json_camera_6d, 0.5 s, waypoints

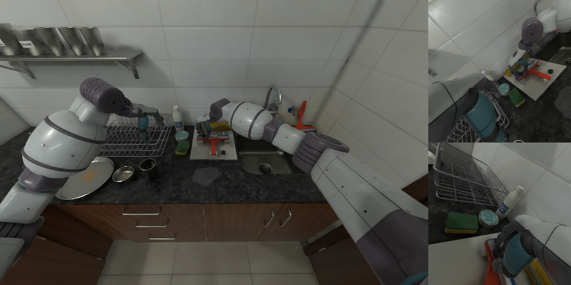R -60 -51 909, 1 74 67, -71 -47 53, 31, tips 21 33 153, 33 87 156, 9 83 155. L -273 -44 645, 0 74 67, -26 65 -72, 86, tips 21 -5 153, 30 -111 155, 6 -112 154. Base. Head 0 42. Camera 644, 0 -74 -67
{"right": {"position": [-0.060, -0.051, 0.909], "rotation": [-0.706, 0.483, -0.518, -0.708, -0.470, 0.527], "gripper": 0.031, "thumb": [0.021, 0.033, 0.153], "index": [0.033, 0.087, 0.156], "middle": [0.009, 0.083, 0.155]}, "left": {"position": [-0.273, -0.044, 0.645], "rotation": [0.967, 0.174, -0.187, -0.256, 0.647, -0.718], "gripper": 0.086, "thumb": [0.021, -0.005, 0.153], "index": [0.030, -0.111, 0.155], "middle": [0.006, -0.112, 0.154]}, "base": [0.000, 0.000, 0.000], "head": [-0.002, 0.735]}

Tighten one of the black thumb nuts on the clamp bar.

{"right": {"position": [-0.062, -0.050, 0.908], "rotation": [-0.508, 0.578, -0.639, -0.861, -0.341, 0.377], "gripper": 0.021, "thumb": [0.021, 0.038, 0.153], "index": [0.034, 0.082, 0.154], "middle": [0.009, 0.077, 0.155]}, "left": {"position": [-0.273, -0.043, 0.644], "rotation": [0.967, 0.174, -0.188, -0.256, 0.647, -0.718], "gripper": 0.086, "thumb": [0.021, -0.005, 0.153], "index": [0.030, -0.111, 0.155], "middle": [0.006, -0.112, 0.155]}, "base": [0.000, 0.000, 0.000], "head": [-0.002, 0.735]}
